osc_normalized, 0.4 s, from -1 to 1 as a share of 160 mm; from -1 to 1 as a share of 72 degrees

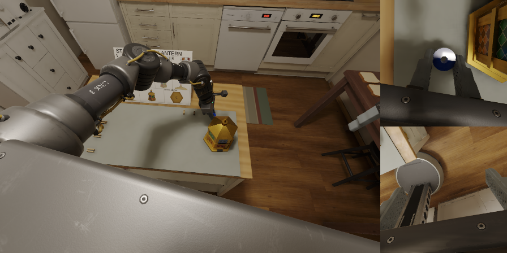R 404 -378 433, 0 0 -100, 0 -100 0, 110. L 606 23 75, 2 -34 -94, -100 -5 0, 28. Base. Head 15 59. Camera 116 17 750, 49 13 -86, 26 -97 0

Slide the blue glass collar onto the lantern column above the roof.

[0.000, 0.000, 0.000, 0.000, 0.000, 0.000, -1.00, -0.151, -0.010, 0.543, 0.000, 0.000, 0.000, 1.00, 0.000, 0.000, 0.000, 0.000, 0.000]
